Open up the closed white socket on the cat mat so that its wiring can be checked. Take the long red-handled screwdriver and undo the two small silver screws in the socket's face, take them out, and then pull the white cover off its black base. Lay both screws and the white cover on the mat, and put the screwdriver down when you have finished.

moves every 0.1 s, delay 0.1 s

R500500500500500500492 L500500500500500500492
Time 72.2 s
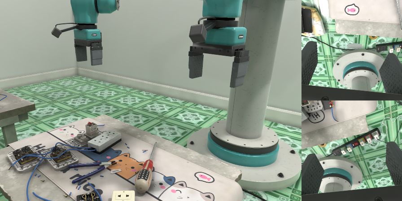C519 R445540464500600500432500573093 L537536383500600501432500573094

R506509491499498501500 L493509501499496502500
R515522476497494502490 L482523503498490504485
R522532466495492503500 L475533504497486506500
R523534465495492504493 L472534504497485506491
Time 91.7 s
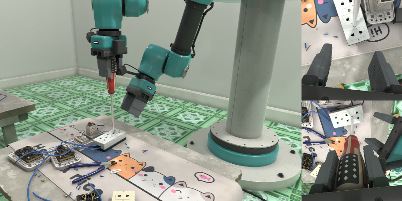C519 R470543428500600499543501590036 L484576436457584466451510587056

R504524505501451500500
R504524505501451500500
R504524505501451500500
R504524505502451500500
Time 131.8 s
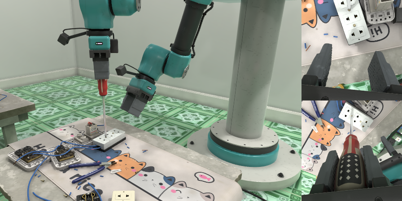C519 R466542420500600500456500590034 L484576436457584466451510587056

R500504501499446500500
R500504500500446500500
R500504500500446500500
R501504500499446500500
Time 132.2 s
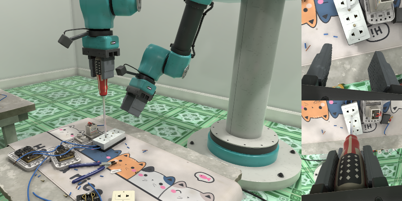C519 R466542420500600501405500532034 L484576436457584466451510587056

R501504501499447500500
R501505500499446500500
R500505500499446500500
R501505500499447500500
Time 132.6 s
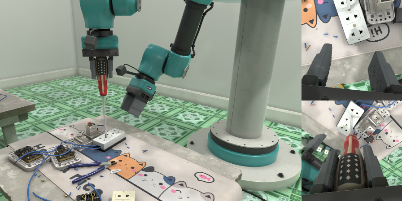C519 R466542420500600500407500463034 L484576436457584466451510587056

R501505500499447500500
R501505500499446500500
R501505500499446500500
R501505501499446500500
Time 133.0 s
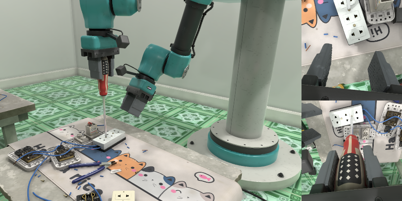C519 R466542420500600500470500405034 L484576436457584466451510587056

R501505501499446500500
R501505500500447500500
R501505500500447500500
R501505501500446500500
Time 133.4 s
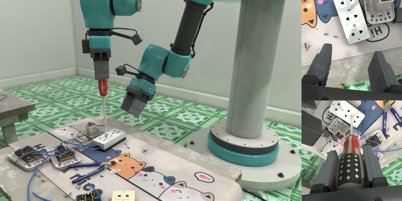C519 R466542420500600500538501407034 L484576436457584466451510587056

R501505501499446499500
R501505501500446499500
R501505501500456500500
R501505501500477500500
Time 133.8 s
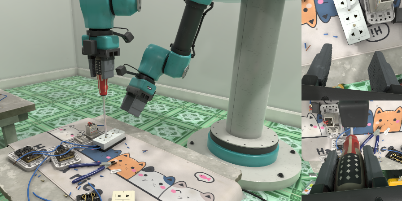C519 R466542420500600500590500457034 L484576436457584466451510587056

R501505501500493500500
hold
hold
R501502501
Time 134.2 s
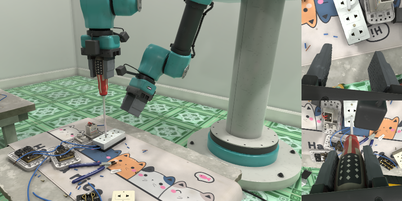C519 R466542420500600500593500463034 L484576436457584466451510587056

R500500500
R500497500
R500495500500504500500
R500495500500522500500
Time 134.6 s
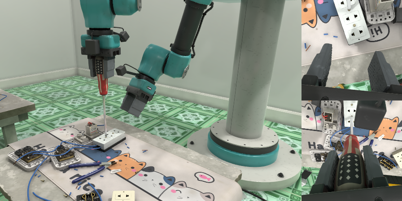C519 R466541420500600500590500457034 L484576436457584466451510587056

R500498500500541500500
R500499499500551500500
R500499500500552500500
R500499500500552500500
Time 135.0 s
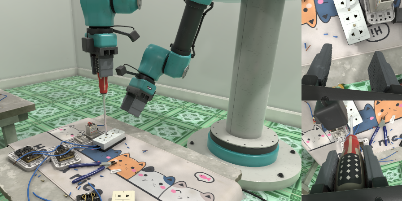C519 R466540420500600500537500407034 L484576436457584466451510587056

R499500500500553500500
R499500500500553500500
R500500500501552500500
R500499500501552500500
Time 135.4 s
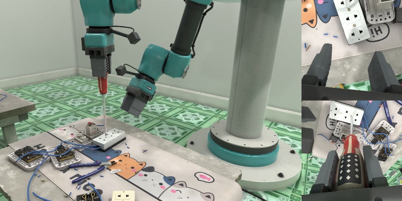C519 R465541420500600500469500405034 L484576436457584466451510587056

R500499500500553500500
R500500500500553500500
R501500500500553500500
R501500500500553500500
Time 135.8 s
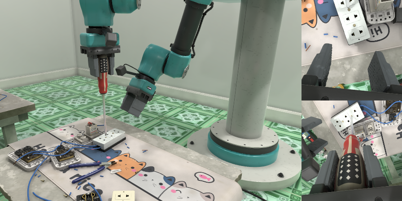C519 R466541420500600500410500456034 L484576436457584466451510587056

R500499500500553500500
R499499500500553500500
R500499500500553500500
R500500500501552500500
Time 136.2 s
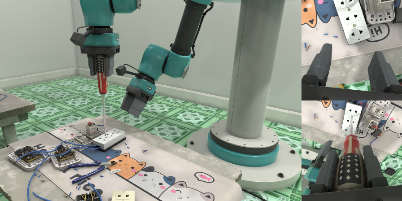C519 R466540420500600500406500533034 L484576436457584466451510587056

R500500500501552500500
R500500500500553500500
R500500500500553500500
R500500500500553500500
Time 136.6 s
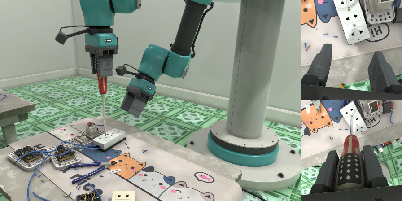C519 R465541420500600500457500590034 L484576436457584466451510587056

R500499500500553500500
R500499500500552500500
R500500500500553500500
R500500500500553501500
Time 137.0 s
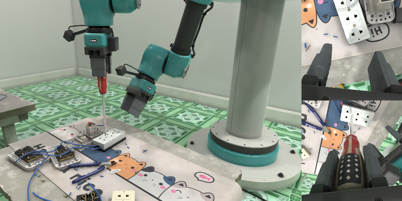C519 R466541420500600500544500590034 L484576436457584466451510587056

R500500500500553501500
R500499500500552500500
R500499500500537500500
R500499500500516500500
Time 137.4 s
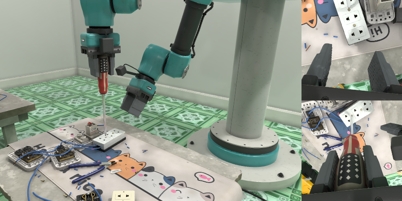C519 R466540420500600500588500547034 L484576436457584466451510587056

hold
hold
R500503500500500500500
R500505500
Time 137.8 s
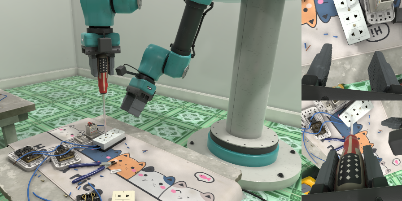C519 R466541420500600500589500546034 L484576436457584466451510587056

R501506501
R501505501500497500500
R501504501500478500500
R501504501500458500500
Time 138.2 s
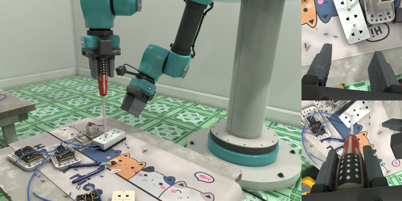C519 R466542420500600500576500565034 L484576436457584466451510587056

R500504501500449500500
R500504501500447500500
R500504501500446500500
R501504500500446500500
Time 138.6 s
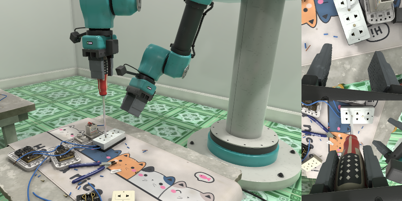C519 R465542420501600500508500600034 L484576436457584466451510587056

R501504500500447501500
R501504501500447501500
R500504501500446500500
R500504500500446500500
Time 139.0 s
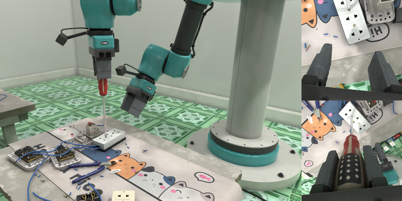C519 R466542420501600500435500576034 L484576436457584466451510587056

R501504500500446500500
R501504501500446500500
R500504501499446500500
R500504501499446500500
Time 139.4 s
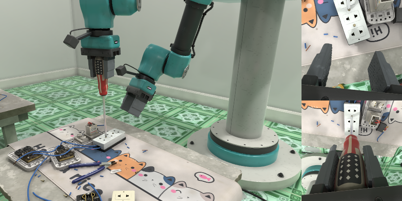C519 R465542420501600500401501516034 L484576436457584466451510587056

R501504500500446501500
R501504500500447501500
R501504500500447500500
R500504500499446500500
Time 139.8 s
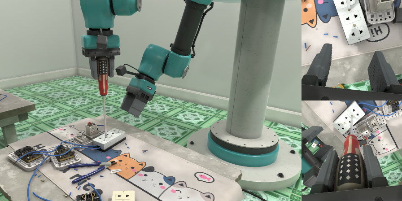C519 R466542420500600501425500434034 L484576436457584466451510587056

R501504500499446500500
R501504501499446500500
R501505500499446500500
R501505500499446500500
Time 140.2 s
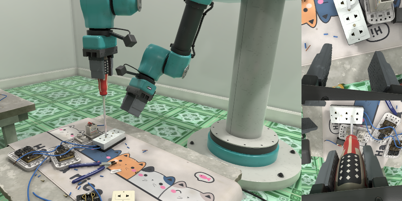C519 R465542420500600500495500400034 L484576436457584466451510587056

R501505500500447500500
R501505501499446500500
R501504501499446499500
R501505501500446499500
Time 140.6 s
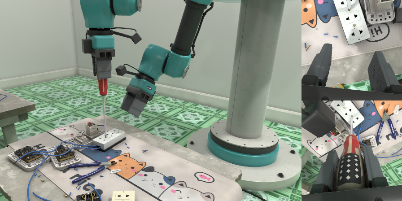C519 R465542420500600500568500427034 L484576436457584466451510587056

R501505500500447500500
R501505501500462500500
R501505501500483500500
hold
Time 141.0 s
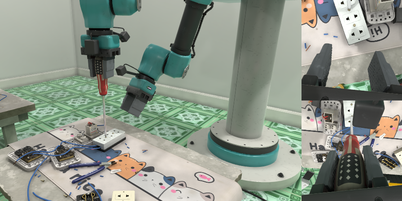C519 R465542420500600500593500462034 L484576436457584466451510587056

hold
R501502501
R501499501
R500496500
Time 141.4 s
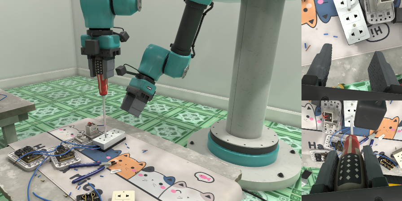C519 R466542420500600500593500462034 L484576436457584466451510587056

R500494499500503500500
R500496499500522500500
R500498500500541500500
R500499500500551500500
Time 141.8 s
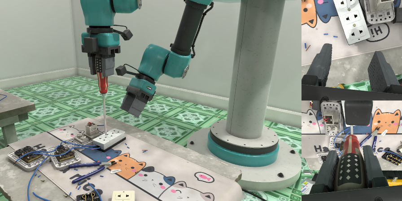C519 R466540420500600500570500428034 L484576436457584466451510587056

R500499500500552500500
R500500500500553500500
R499500500500553500500
R500500500500553500500
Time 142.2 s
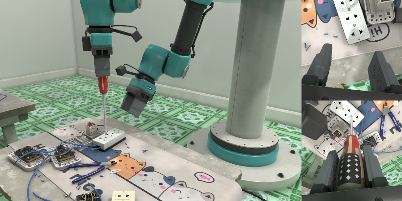C519 R465540420500600500498500400034 L484576436457584466451510587056

R500500500500553500500
R500500500500552500500
R500499500501553500500
R500499500501553500500
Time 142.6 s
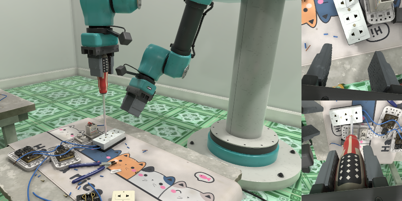C519 R466540420500600500434500425034 L484576436457584466451510587056

R500500500500552500500
R500500501500552500500
R500500500500553500500
R500500500500553500500
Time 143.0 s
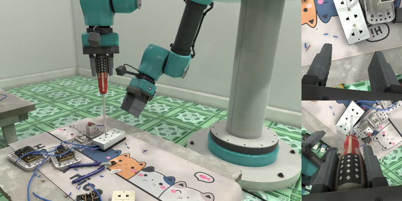C519 R465540420500600500400500494034 L484576436457584466451510587056

R500500500500553500500
R500499500500553500500
R500499500500553500500
R500500500500553500500
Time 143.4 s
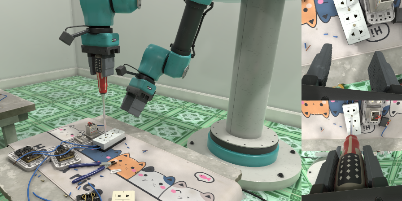C519 R466540420500600500433500574034 L484576436457584466451510587056

R500500500500552500500
R500500500500552500500
R500499500500553500500
R500500500500553500500
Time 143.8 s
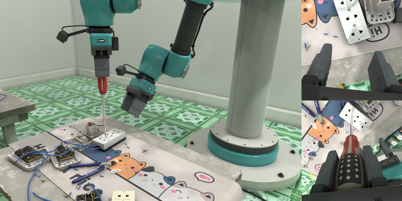C519 R466540420500600500506500600034 L484576436457584466451510587056

R500500500500553500500
R500500500500553500500
R500499500500553500500
R500499500500552500500
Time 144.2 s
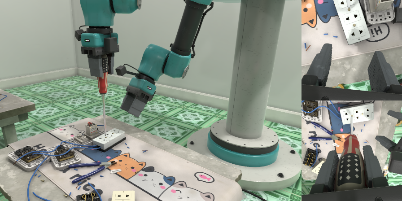C519 R466540420500600500568500573034 L484576436457584466451510587056

R500500500500537500500
R500500500500516500500
hold
hold
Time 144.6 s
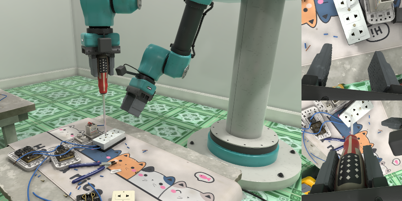C519 R466541420500600500588500547034 L484576436457584466451510587056

R500502500500500500500
R500505501
R500506501
R501504501500497500500
R501504500500479500500
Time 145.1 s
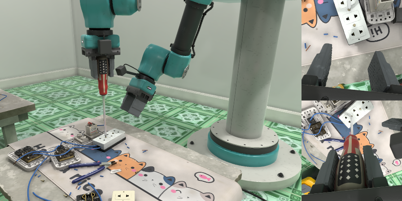C519 R465542420500600500588500547034 L484576436457584466451510587056

R501504500500458500500
R500504500500448500500
R500504500500447500500
R500504500500447500500
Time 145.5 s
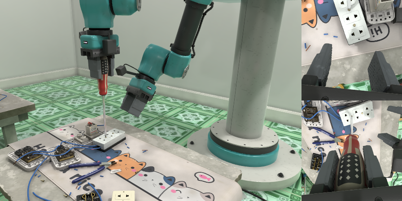C519 R465542420501600500538500593034 L484576436457584466451510587056

R501504501500446501500
R501504501499446500500
R500504500500446500500
R501504500500446500500
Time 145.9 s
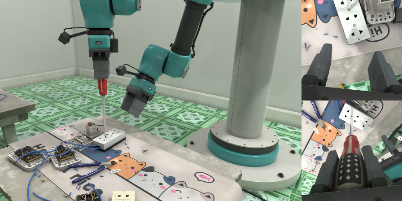C519 R465542420501600500469500595034 L484576436457584466451510587056

R501504501500446500500
R500504501499447500500
R500504501499447500500
R501504500500446500500
